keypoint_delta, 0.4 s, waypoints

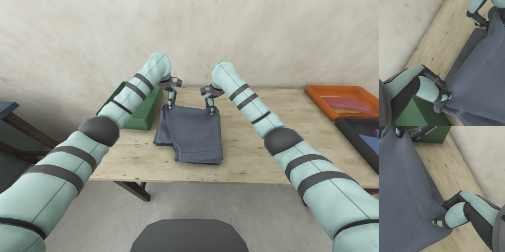R 100 421 431, 10 91 -40, -23 41 88, 5, tips 13 26 105, 20 43 106, 5 44 106. L -87 402 455, -11 91 -40, -25 -42 -87, 2, tips 15 -26 106, 18 -42 105, 2 -40 105. Base. Head 0 40. Camera 1318, 0 77 64, 100 0 0

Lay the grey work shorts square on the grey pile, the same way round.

R500503504499501505501497496t502527489i496485493m499491495 L500504504502503505500499497t501472489i498516492m502507496 B499500500
